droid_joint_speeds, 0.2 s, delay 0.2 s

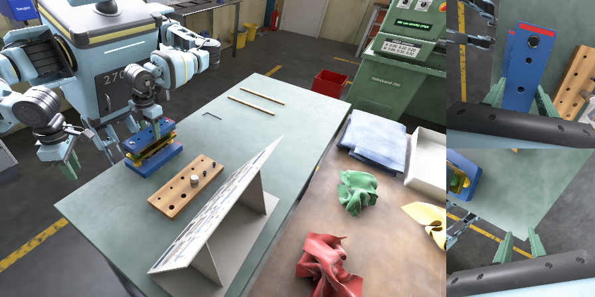R joints 131 78 -108 122 -85 89 -5, 384 -384 152, 0 0 -100, 75 -66 0, 30. L joints 108 -5 -88 91 88 -92 9, 374 -114 124, 0 0 -100, 100 5 0, 56. Torso joints 457. Base. Camera 975 -494 660, -44 60 -67, 78 62 4

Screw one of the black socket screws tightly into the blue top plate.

[-0.02, -0.06, 0.01, 0.00, 0.00, -0.02, -0.03, 0.75, 0.02, 0.00, 0.02, 0.00, 0.02, -0.02, -0.01, 0.36, 0.000, 0.000, 0.000, 0.00]
